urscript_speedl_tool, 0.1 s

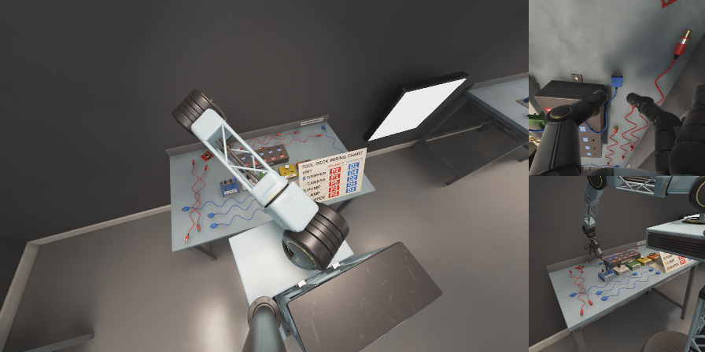R -237 954 809, 20 98 8, -34 0 94, 33, tips 0 -29 176, 30 125 157, 0 27 178, -30 125 157. Camera 1885, 0 85 53, 100 0 0

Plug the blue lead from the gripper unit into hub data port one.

speedl(in_tool([0.015, -0.007, 0.081, 0.00, 0.00, 0.00]), a=5)
rq_move(199)
set_thumb([0.000, 0.000, 0.000])
set_index([0.000, 0.000, 0.000])
set_middle([0.000, 0.000, 0.000])
set_ring([0.000, 0.000, 0.000])
